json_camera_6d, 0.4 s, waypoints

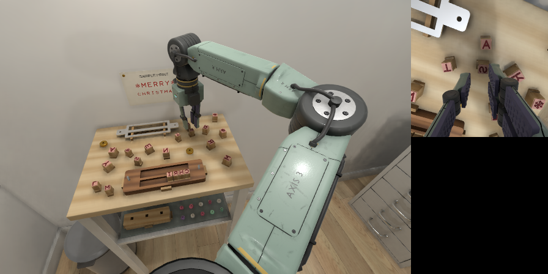R -54 -51 650, 0 72 70, 85 -36 38, 24. Base. Camera 476, 0 -73 -68
{"arm": {"position": [-0.054, -0.051, 0.650], "rotation": [-0.525, -0.594, 0.610, 0.851, -0.363, 0.379], "gripper": 0.024}, "base": [0.000, 0.000, 0.000]}

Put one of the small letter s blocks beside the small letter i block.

{"arm": {"position": [-0.052, -0.049, 0.664], "rotation": [-0.482, -0.615, 0.624, 0.876, -0.335, 0.346], "gripper": 0.028}, "base": [0.000, 0.000, 0.000]}
